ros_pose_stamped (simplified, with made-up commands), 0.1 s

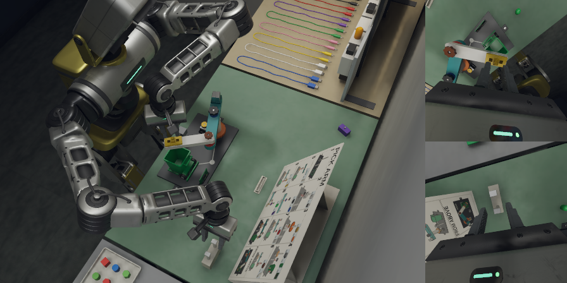R 493 -260 103, 0 -26 -97, -100 -1 0, 42. L 250 -59 225, 0 -1 -100, -81 -58 1, 25. Base. Camera 739 -546 1231, -31 43 -85, 88 48 -7
right_pose: {position: {x: 0.4934, y: -0.2603, z: 0.1032}, orientation: {x: 0.703, y: -0.699, z: 0.092, w: 0.093}}
right_gripper: {position: 0.0416}
left_pose: {position: {x: 0.2498, y: -0.0592, z: 0.2253}, orientation: {x: 0.889, y: -0.458, z: 0.001, w: 0.005}}
left_gripper: {position: 0.0249}
base: {forward: 0.0000, left: 0.0000, turn_left: 0.000}

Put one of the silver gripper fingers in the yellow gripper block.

right_pose: {position: {x: 0.4934, y: -0.2604, z: 0.0922}, orientation: {x: 0.703, y: -0.699, z: 0.092, w: 0.092}}
left_pose: {position: {x: 0.2500, y: -0.0592, z: 0.2286}, orientation: {x: 0.889, y: -0.458, z: 0.000, w: 0.004}}
